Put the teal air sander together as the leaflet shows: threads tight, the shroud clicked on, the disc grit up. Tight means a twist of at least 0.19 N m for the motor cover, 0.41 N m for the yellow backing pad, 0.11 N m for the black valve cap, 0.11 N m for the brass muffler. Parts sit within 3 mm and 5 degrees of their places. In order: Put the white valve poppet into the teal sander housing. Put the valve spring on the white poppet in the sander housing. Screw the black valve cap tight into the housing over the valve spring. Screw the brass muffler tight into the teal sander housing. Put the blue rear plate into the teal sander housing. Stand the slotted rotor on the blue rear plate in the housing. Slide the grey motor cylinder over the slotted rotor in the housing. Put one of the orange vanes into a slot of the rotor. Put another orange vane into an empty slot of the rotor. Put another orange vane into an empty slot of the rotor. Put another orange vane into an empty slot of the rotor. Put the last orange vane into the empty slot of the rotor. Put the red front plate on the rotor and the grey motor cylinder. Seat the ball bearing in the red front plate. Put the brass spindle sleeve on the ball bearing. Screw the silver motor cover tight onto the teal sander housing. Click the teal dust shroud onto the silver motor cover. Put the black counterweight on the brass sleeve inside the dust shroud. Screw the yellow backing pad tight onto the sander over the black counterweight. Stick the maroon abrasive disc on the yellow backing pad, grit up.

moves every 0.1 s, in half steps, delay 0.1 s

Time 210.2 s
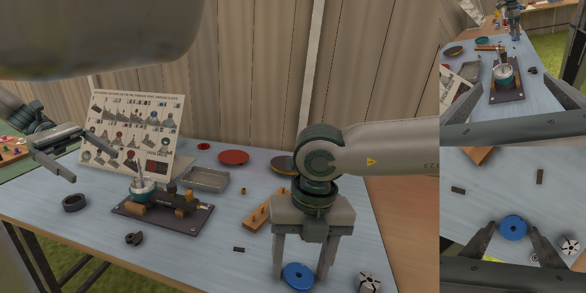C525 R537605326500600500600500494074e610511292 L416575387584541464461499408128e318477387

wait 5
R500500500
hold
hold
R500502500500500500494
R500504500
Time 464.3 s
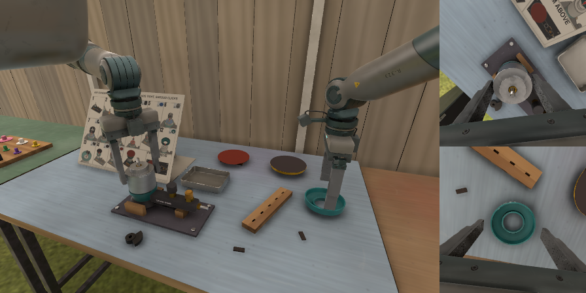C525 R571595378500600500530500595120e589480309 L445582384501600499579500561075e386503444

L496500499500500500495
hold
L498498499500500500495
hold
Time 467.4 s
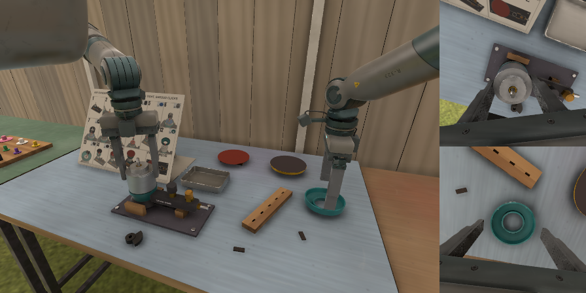C525 R571595378500600500530500595120e589480309 L445582384500600499600500503072e393495447

L497498497501614498500
L497498497501614498500
L497498497501614498500
L496498499501614498500
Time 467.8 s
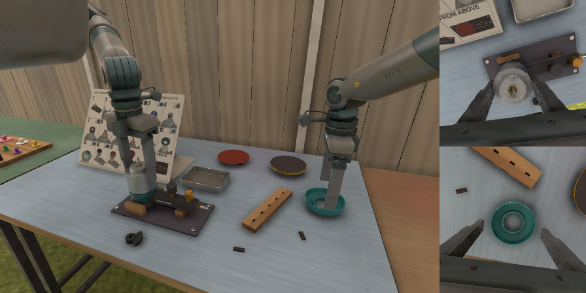C525 R571595378500600500530500595120e589480309 L445582384500600499584500446072e401485449

L498498499501614498500
L498498499501612498500
L496498499501612498500
L496498499501612498500
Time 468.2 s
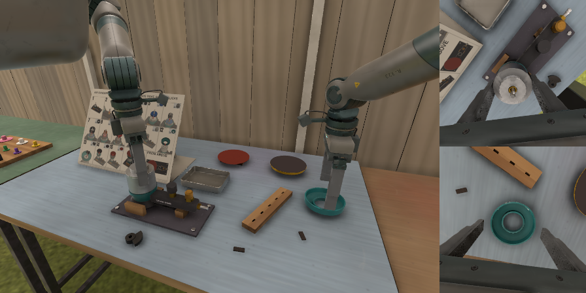C525 R571595378500600500530500595120e589480309 L445582384500600499539499408072e410474449

L496498499500614500500
L496498499500614500500
L496498499500614500500
L496498499500614500500
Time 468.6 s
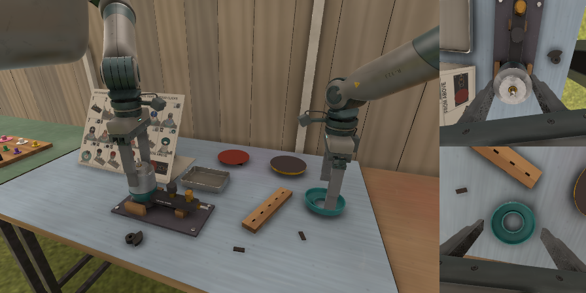C525 R571595378500600500530500595120e589480309 L445582384500600499480499402072e420464446

L496498499500612500500
L496498499500604500500
L496498499502576501500
hold
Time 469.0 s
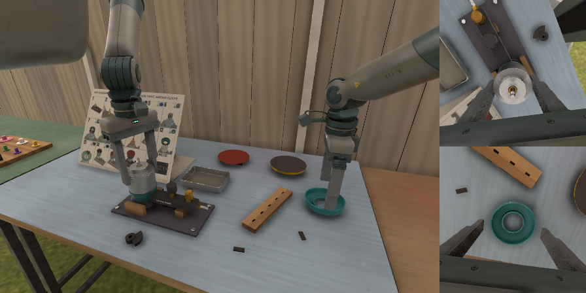C525 R571595378500600500530500595120e589480309 L445582384500600499430499429072e432454440

hold
hold
L496498499500502500500
hold
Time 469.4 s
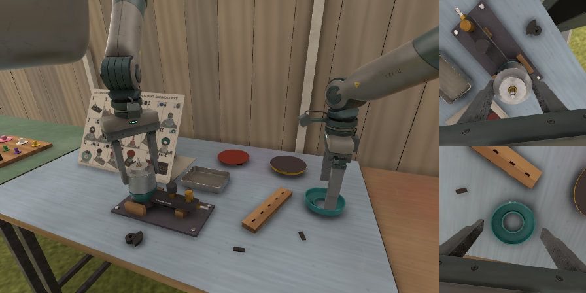C525 R571595379500600500530500595120e589480309 L445583384500600500421500439072e436451438

hold
hold
L496498499500500500518
hold
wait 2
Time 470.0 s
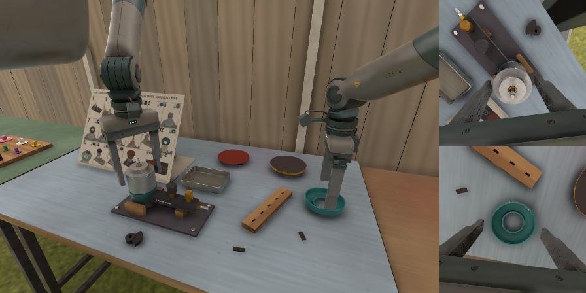C525 R571595378500600500530500595120e589480309 L445582384500600500421499439090e435451438

hold
hold
L498500499
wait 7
L498498499500494500500
L498498499500472500500
L498498499500446500500
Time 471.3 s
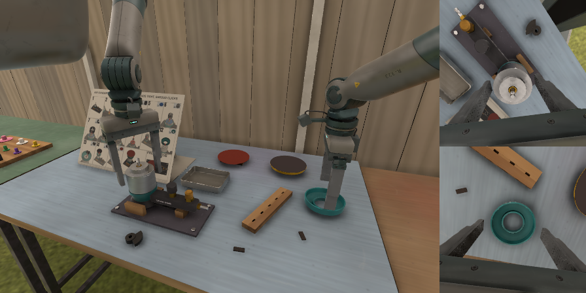C525 R571595378500600500530500595120e589480309 L445583384499600500421499438090e436451438

L496500499500426500500
L496500499500416500500
L496500499501414498500
L496498499501412498500
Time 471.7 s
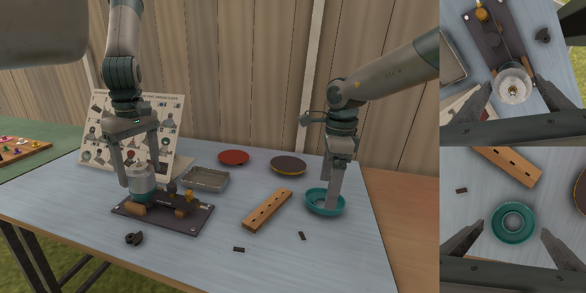C525 R571595378500600500530500595120e589480309 L445583384499600499444499417090e430456442

L496498499501412498500
L496498499500412500500
L496500499500412500500
L498500499500412500500
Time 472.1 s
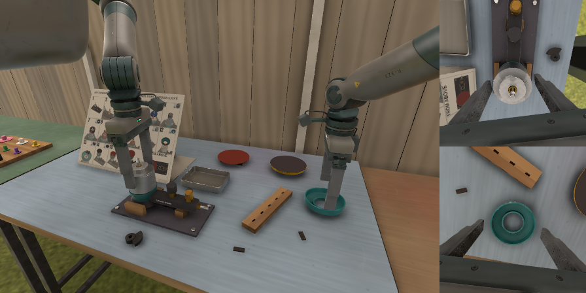C525 R571595378500600500530500595120e589480309 L445582384500600500488500401090e420464446

L496500499500412500500
L498500499500414500500
L496500499500414500500
L498498499501412498500
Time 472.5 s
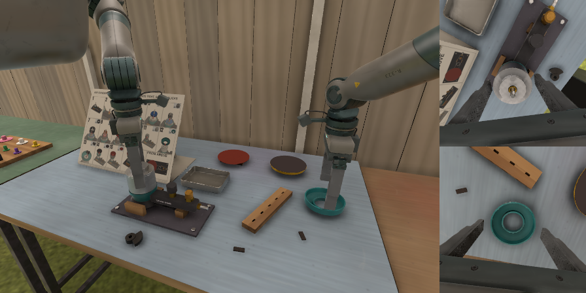C525 R571595378500600500530500595120e589480309 L445583384500600499534499406090e412472449

L498498499501412498500
L498498499500412500500
L498500499500412500500
L498500499500412500500
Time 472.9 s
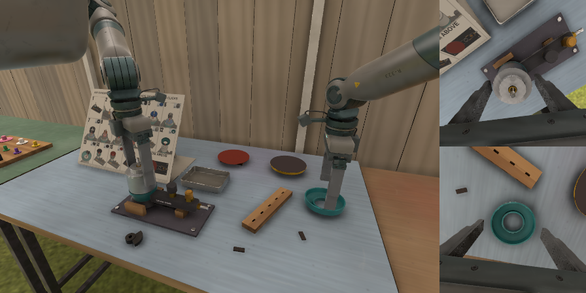C525 R571595378500600500530500595120e589480309 L445582384500600499572499431090e405480449

L496500499500412500500
L496498499500412500500
L496498500500412500500
L498500499500414500500
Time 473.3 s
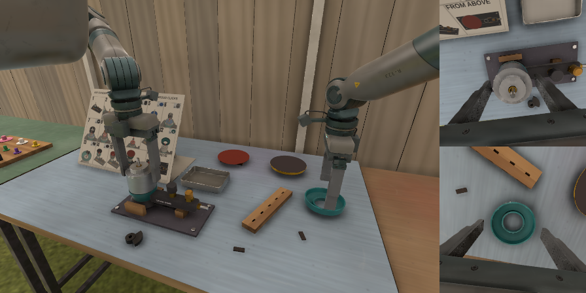C525 R571595378500600500530500595120e589480309 L445582384500600499596499471090e398488449

L498500499502414501500
L498500499502412501500
L496500499502412501500
L496498499501412498500
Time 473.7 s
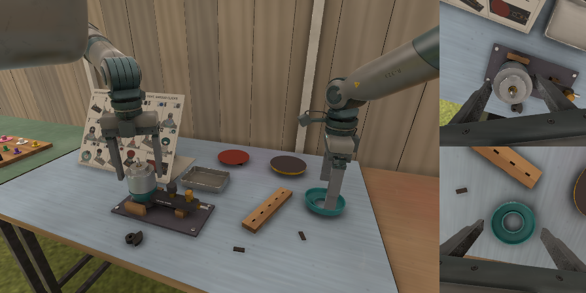C525 R571595378500600500530500595120e589480309 L445582384500600500599500516090e392495447

L496498499501418498500
L498498499501440498500
hold
L498500499
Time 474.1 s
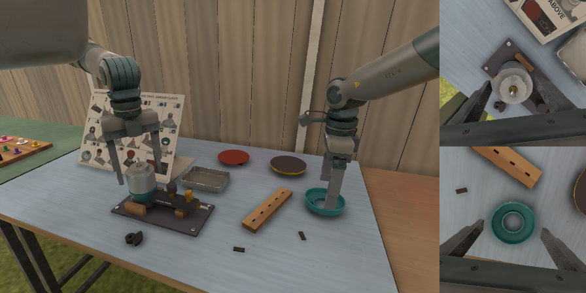C525 R571595378500600500530500595120e589480309 L445582384501600500583499556090e387503444

hold
hold
hold
hold
L498498499500500500495
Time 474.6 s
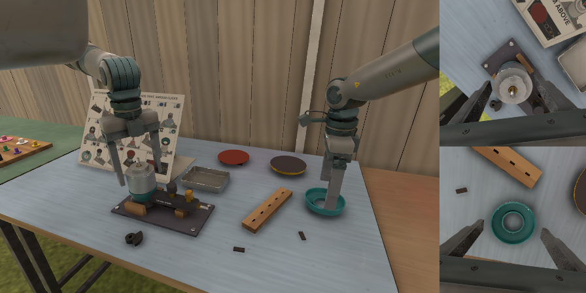C525 R571595378500600500530500595120e589480309 L445583384501600500579499561090e386504444

hold
L498498499500500500495
hold
L496498499500500500495
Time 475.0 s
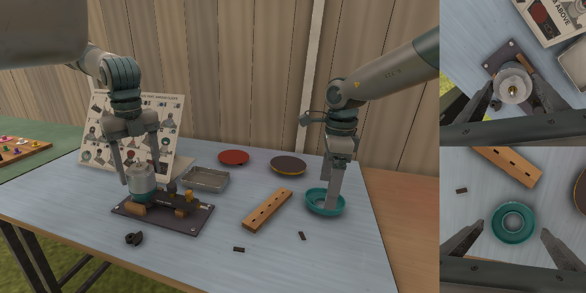C525 R571595378500600500530500595120e589480309 L445582384501600500579499561081e386504444

hold
L496498499500500500495
L498500499
L498500499500500500495
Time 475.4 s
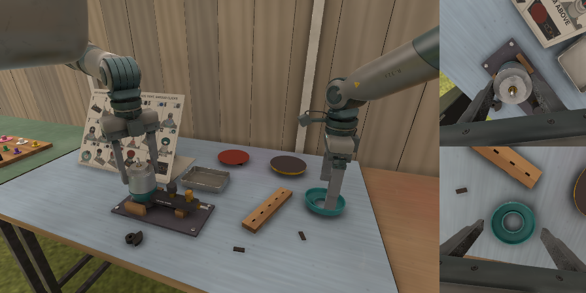C525 R571595378500600500530500595120e589480309 L445582384501600500579499561072e386504444

hold
hold
hold
hold
hold
hold
hold
L496498499
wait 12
L498498499500508500500
L498498499500536500500
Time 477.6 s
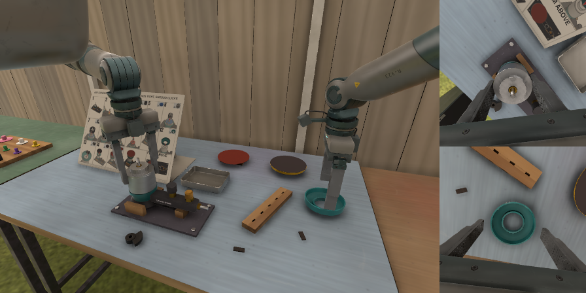C525 R571595378500600500530500595120e589480309 L445582384501600500579499561072e386504444

L498498499500570500500
L498498499500594500500
L498498499500608500500
L498498499500612500500
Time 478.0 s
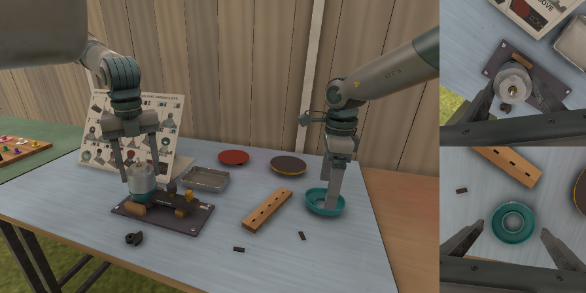C525 R571595378500600500530500595120e589480309 L445582384501600500595499532072e389500446

L498498499500610500500
L498498499500486500500
hold
hold
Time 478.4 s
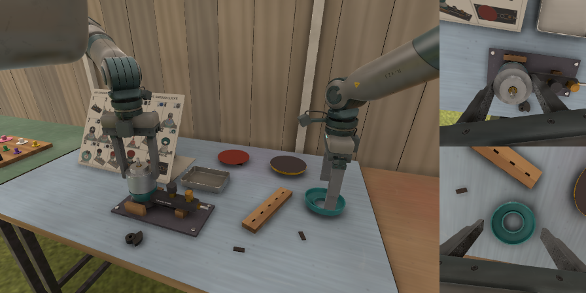C525 R571595378500600500530500595120e589480309 L445582384500600500600500496074e395492448

hold
L499498497501486498505
L499498497500502500516
hold
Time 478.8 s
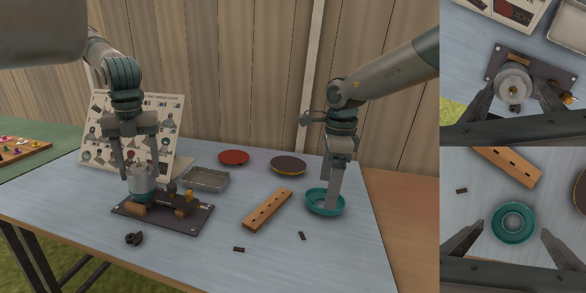C525 R571595378500600500530500595120e589480309 L445582384500600500599500516088e392496447

hold
L496500500
hold
hold
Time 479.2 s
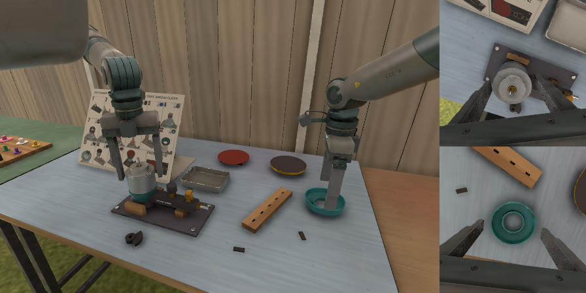C525 R571595378500600500530500595120e589480309 L445582384500600500599500513090e392496447

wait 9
L498498499500498500500
L498498499500496500500
hold
L496498499
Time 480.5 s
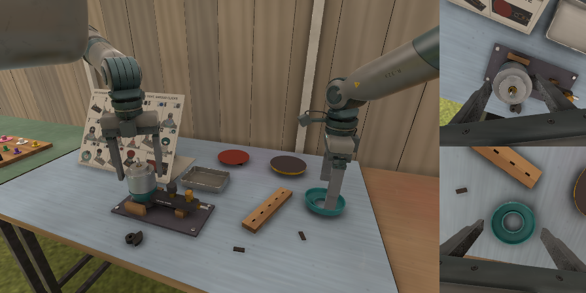C525 R571595378500600500530500595120e589480309 L445582384500600500599500514090e392496447

hold
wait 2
L497500497
hold
hold
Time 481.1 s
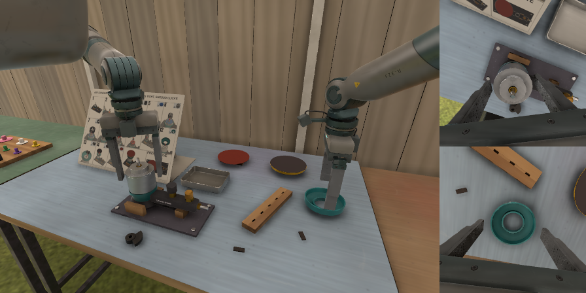C525 R571595378500600500530500595120e589480309 L445582384500600500599500515090e392496447

L498498499500500500495
L498498499
L498498499500500500495
hold
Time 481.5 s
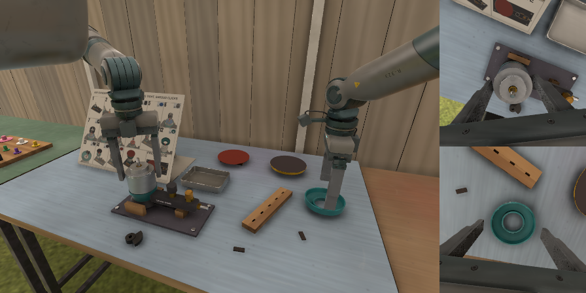C525 R571595378500600500530500595120e589480309 L445582384500600499599500515080e392496447

L498498499501500498495
hold
L496500499501500498495
L496500499500500500500
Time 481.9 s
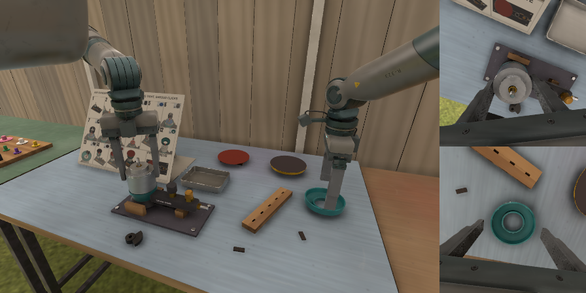C525 R571595378500600500530500595120e589480309 L445582384500600500599500515074e392496447

L496500499500500500495
hold
hold
hold
hold
hold
L498498499
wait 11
L496498499500504500500
L496498499500514500500
L496498499500522500500
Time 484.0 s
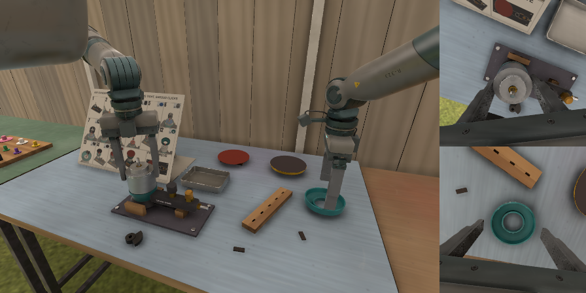C525 R571595378500600500530500595120e589480309 L445582384500600500599500515074e392496447

L496498499500526500500
L496498499500522500500
L496498499500518500500
L496498499500500500500
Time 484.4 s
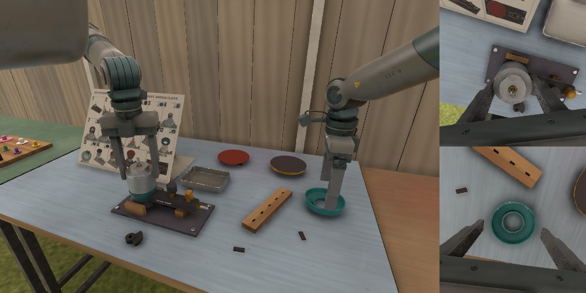C525 R571595378500600500530500595120e589480309 L445582384500600500600500504074e393494447

hold
hold
hold
hold
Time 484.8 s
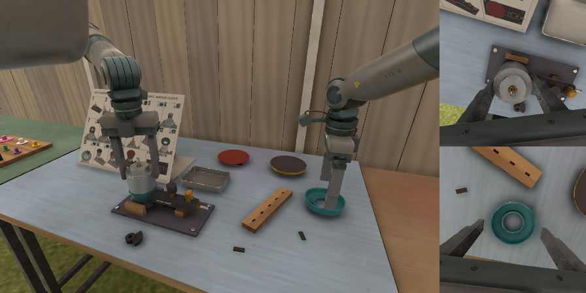C525 R571595378500600500530500595120e589480309 L445582384500600500600500503074e393494447

L498498499500496500516
hold
L498498499500498500500
hold
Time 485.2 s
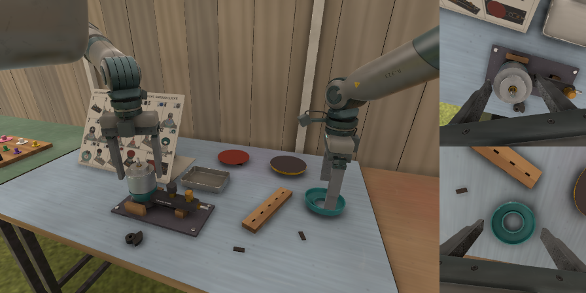C525 R571595378500600500530500595120e589480309 L445582384500600500600500505090e393494447

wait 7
L496478499
L496456499500500500505
L494424500
L490408503499500497500
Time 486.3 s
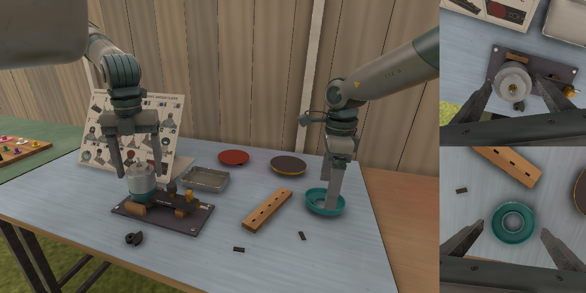C525 R571595378500600500530500595120e589480309 L445580384500600500600500505092e393493448

L481414510490496492500
L471434519483492484500
L460458529473488476500
L454472535468486472500
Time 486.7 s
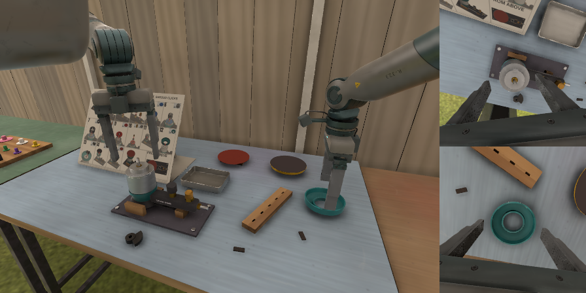C525 R571595378500600500530500595120e589480309 L443568385503600496600497506095e388485451

L452480539467486470500
L452482539468486468504
L455482538466486467500
L456482536466486467500
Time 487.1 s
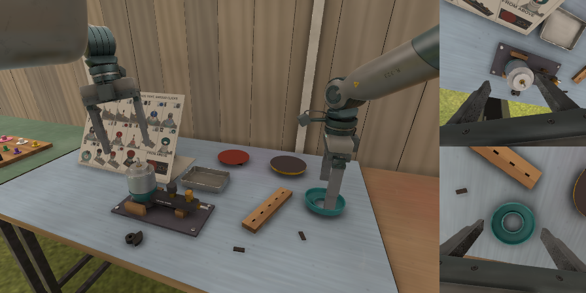C525 R571595379500600500530500595120e589480309 L436564391519596480598484515099e357481452

L458486529466486467500
L462490519466484467500
L466492510466484467500
L469494507466484467500
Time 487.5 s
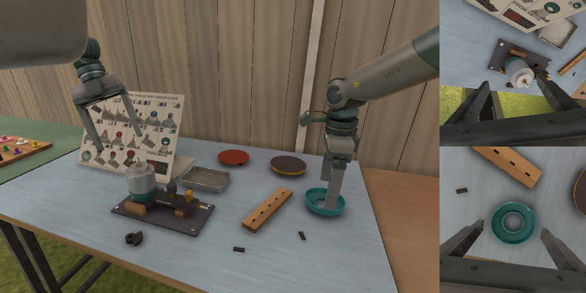C525 R571595378500600500530500595120e589480309 L430562395536587465593472526099e330477444

R498502499 L473496504468484468500
R498506499500500500503 L473496502467484470504
R498512499 L473496502467486470500
R499516497500500500496 L473496504468486468500
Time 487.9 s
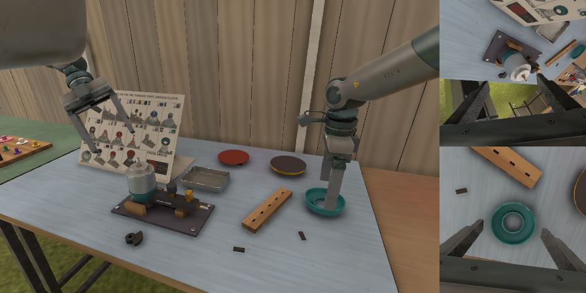C525 R571596378500600500530500595123e589481310 L426561396552572455584463539103e314477435

R497520497 L471494503466486467500
R499520497 L471494503466484467500
R498520499 L471492503466484467500
R498520499500502500497 L473492504466484467500
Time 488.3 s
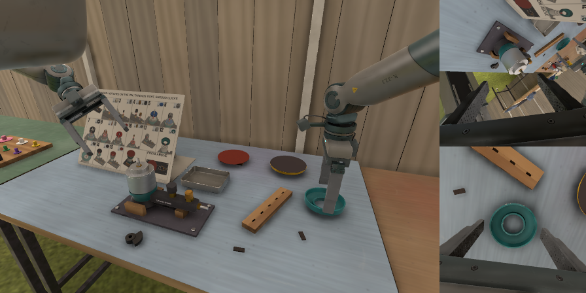C525 R571599378500600500530500595119e588482310 L421561397566554448575459552103e304482425

R498522499500502500507 L473490504466484467500
R496522499 L472492506468484468500e475552445
R498518499 L474492505472486472500
R498512499 L479494505478490479500e488542461
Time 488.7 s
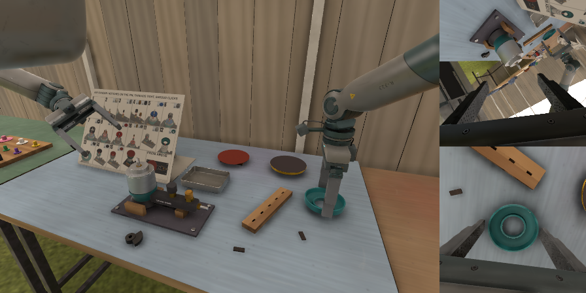C525 R570602378500600500530500595116e587484312 L417560397577532445563458565103e298489417

R499506497 L488494502486494486500
L494496500
hold
hold
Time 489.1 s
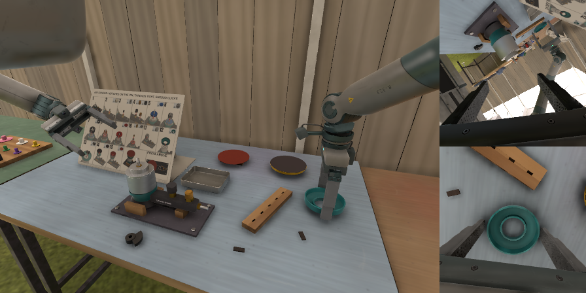C525 R570604378500600500531500595116e587485312 L415560398582520446556459571103e297494412

hold
hold
hold
hold
R501500498 L501500498
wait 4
R500498500500500500493
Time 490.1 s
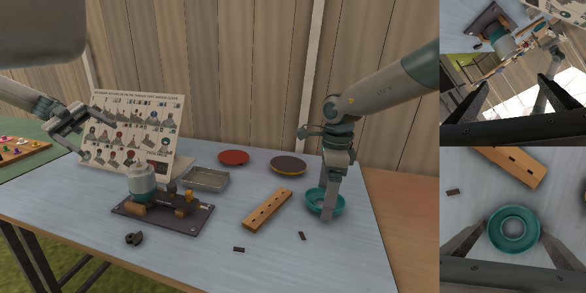C525 R571604378500600500531500595116e587485312 L415560398582519447556459572103e297494412

R500498500500500500460
R500498500500500500460
R500498500500500500490
R500498500500500500490
R500498500502500501490
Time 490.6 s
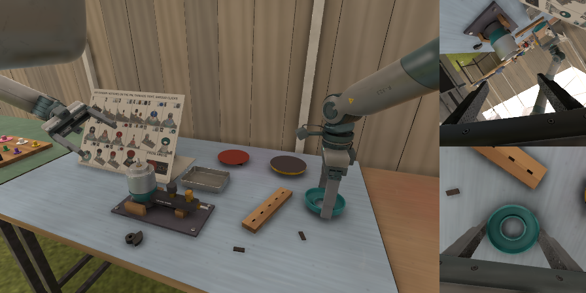C525 R571604379500600500531500595102e587485312 L415560398582519447556459572103e297494412

hold
hold
R499498497500500500500
hold
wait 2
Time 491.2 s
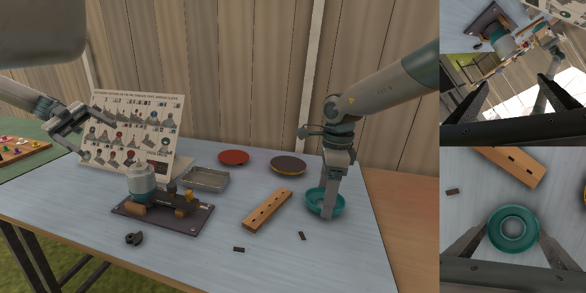C525 R571604379500600500530500595102e587485312 L415560398582519447556459572103e297494412

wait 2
R496478499
R490456498
R481430499
R466416499
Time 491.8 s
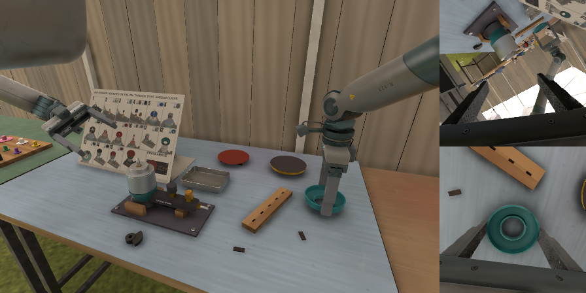C525 R570601379500600500531500595102e587484312 L415560398582519447556459572103e297494412

R441420502499498502500
R418432506
R399444510e500494528
R390450510
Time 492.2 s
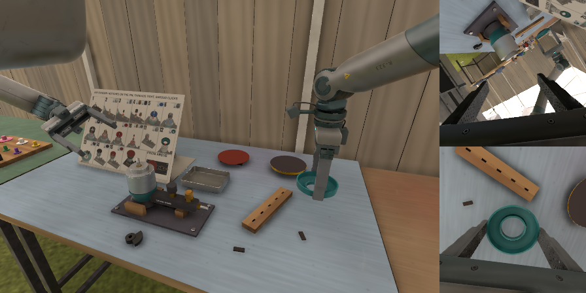C525 R561589379500600500530500595102e589480310 L415560398582519447556459572103e297494412

R387452509
R386452506
R383454507
R383456507
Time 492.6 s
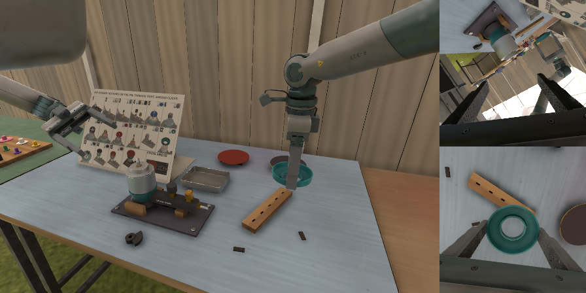C525 R545582381500600500530500595102e588481315 L415560398582519447556459572103e297494412

R384456510e482516572
R384456510
R384456510
R384456510
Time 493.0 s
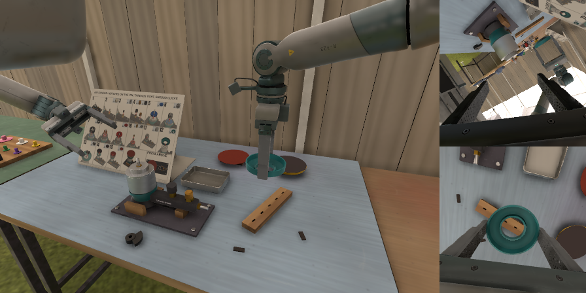C525 R527576383500600500530500595102e586483325 L415560398582519447556459572103e297494412

R385454508
R385454508
R386454506e453516602
R384456505
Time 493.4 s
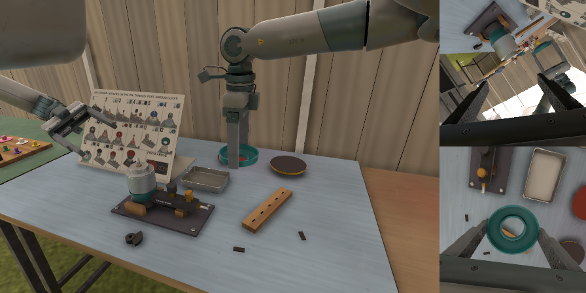C525 R509569385500600500530500595102e581487338 L415560398582519447556459572103e297494412

R383462503
R380470500
R379478497
R377484494
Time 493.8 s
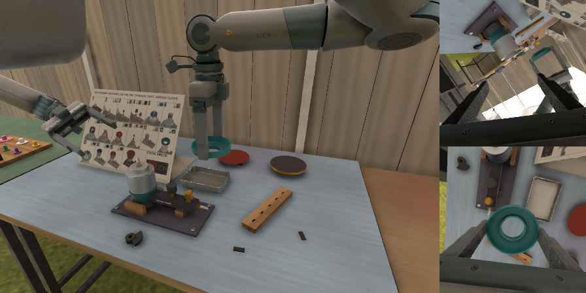C525 R491564386500600500530500595102e572490354 L415560398582519447556459572103e297494412

R377488496
R377488496
R377488496e392530593
R377488494
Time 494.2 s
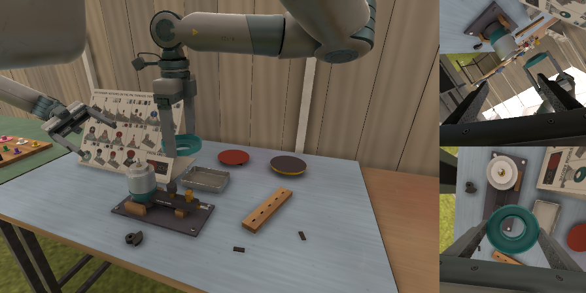C525 R473562385500600500530500595102e558496369 L415560398582519447556459572103e297494412

R378490492
R381494491
R398512492
R417532493
